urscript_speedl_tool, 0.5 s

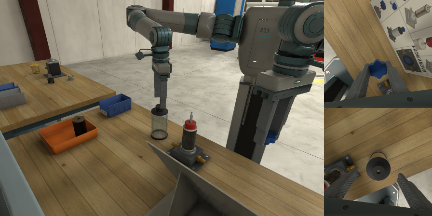R -2 346 746, 0 100 0, -23 0 97, 102. L 268 275 387, 0 100 -1, -90 0 -44, 40. Base. Camera 536, 1 46 89, 100 -2 0

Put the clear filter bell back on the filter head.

speedl(in_tool([-0.001, 0.000, 0.013, 0.00, 0.00, 0.00]), a=5) # right
rq_move(51) # right
speedl(in_tool([0.000, 0.000, 0.000, 0.00, 0.00, 0.00]), a=5) # left
rq_move(194) # left
set_base([0.000, 0.000, 0.000])
